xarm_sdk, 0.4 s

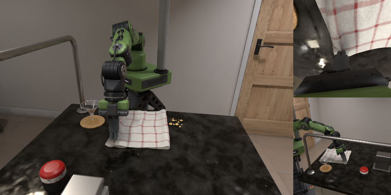R 433 473 935, 20 25 -95, -78 62 0, 2. Camera 683 976 1340, -55 -72 -42, -79 61 1
arm.set_servo_cartesian([432.6, 472.8, 934.8, -179.7, 18.9, -128.2])
arm.set_gripper_position(22)

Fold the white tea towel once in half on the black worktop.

arm.set_servo_cartesian([437.2, 468.9, 926.6, -179.8, 18.9, -128.2])
arm.set_gripper_position(0)
